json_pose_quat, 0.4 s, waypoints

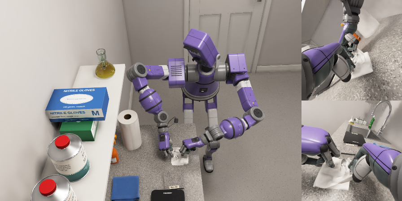R 565 -233 31, 23 33 -92, 96 -23 16, 0, tips 21 44 80, 17 48 124, 6 44 74, -10 41 67. L 560 -168 34, 26 -43 -87, -10 88 -47, 0, tips 21 -44 80, 17 -48 124, 6 -44 74, -10 -40 66. Camera 1507 -228 1342, -73 -7 -68, -3 100 -7
{"right": {"position": [0.565, -0.233, 0.031], "rotation": [0.055, -0.760, -0.617, -0.197], "gripper": 0.000, "thumb": [0.021, 0.044, 0.080], "index": [0.017, 0.048, 0.124], "middle": [0.006, 0.044, 0.074], "ring": [-0.010, 0.041, 0.067]}, "left": {"position": [0.560, -0.168, 0.034], "rotation": [0.115, -0.078, 0.963, -0.233], "gripper": 0.000, "thumb": [0.021, -0.044, 0.080], "index": [0.017, -0.048, 0.124], "middle": [0.006, -0.044, 0.074], "ring": [-0.010, -0.040, 0.066]}}

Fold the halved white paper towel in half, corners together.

{"right": {"position": [0.564, -0.231, 0.014], "rotation": [0.055, -0.760, -0.617, -0.198], "index": [0.017, 0.047, 0.124], "middle": [0.006, 0.043, 0.074], "ring": [-0.010, 0.040, 0.067]}, "left": {"position": [0.560, -0.169, 0.015], "rotation": [0.118, -0.077, 0.962, -0.232], "thumb": [0.022, -0.044, 0.080], "index": [0.017, -0.048, 0.125], "middle": [0.006, -0.043, 0.075]}}
